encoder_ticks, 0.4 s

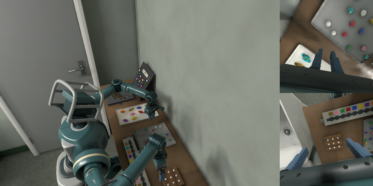R joints -10 123 30 112 -53 92 -145, 353 -326 237, 0 0 -100, 0 100 0, 110. L joints 92 34 -89 89 -88 93 -9, 507 156 64, -1 0 -100, -89 -45 0, 23. Torso joints 253. Base. Camera 157 -792 1124, 21 75 -63, 95 -31 -5
1936,3452,2389,3322,1444,3098,394,110,3098,2439,1036,3057,1048,3102,1945,23,253,0,0,2048

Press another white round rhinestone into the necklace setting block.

1936,3451,2389,3323,1444,3098,394,110,3085,2338,1034,2982,1032,3083,1896,23,253,0,0,2048
